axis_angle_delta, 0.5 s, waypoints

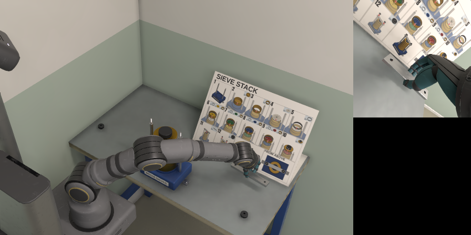R 497 -365 65, 0 0 -100, 100 -10 0, 19, tips 13 23 104, 18 55 105, 3 55 105. Base. Camera -506 -713 1207, 63 42 -65, 56 -83 1

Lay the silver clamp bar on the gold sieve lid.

position: -5.7 15.9 14.5; rotation: 0.09 0.06 0.99 3.5; gripper: 0.4; thumb: 0.1 1.6 -0.5; index: -0.1 -1.1 -0.3; middle: 0.0 -0.7 -0.2
base: 0.0 0.0 0.0
